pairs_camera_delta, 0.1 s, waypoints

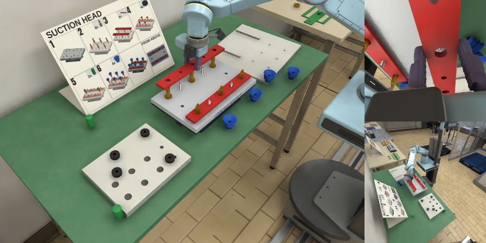R 47 -182 1018, 0 68 73, -73 -50 47, 38. Base. Camera 769, 0 -68 -73

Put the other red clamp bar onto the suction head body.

position x=-1 y=+15 z=+17 rotation rx=+0.1 ry=-0.6 rz=-0.2 grip=-38 | base forward=+0 left=+0 turn_left=+0.0
